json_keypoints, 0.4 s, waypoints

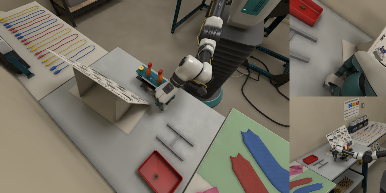R 743 -236 54, 0 0 -100, 86 -51 0, 8, tips 15 29 125, 15 60 126, 7 44 73, -10 40 64, -21 39 59. Base. Camera 1043 -207 630, -46 -20 -87, -43 90 2
{"arm": {"points": [743.8, -235.9, 173.6, 731.6, -228.9, 53.6, 755.2, -243.1, 53.5], "thumb": [14.9, 29.2, 124.7], "index": [15.5, 59.9, 125.9], "middle": [6.5, 43.6, 72.7], "ring": [-9.8, 40.1, 64.5], "little": [-21.2, 39.4, 58.6]}, "base": [0.0, 0.0, 0.000]}

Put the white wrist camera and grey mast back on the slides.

{"arm": {"points": [744.0, -235.3, 181.7, 735.0, -230.3, 61.8, 752.2, -240.5, 61.7], "thumb": [17.0, 46.1, 120.0], "index": [18.5, 43.7, 120.8], "middle": [6.6, 43.6, 68.9], "ring": [-9.8, 40.1, 60.5], "little": [-20.2, 39.4, 55.7]}, "base": [0.2, 0.0, 0.000]}
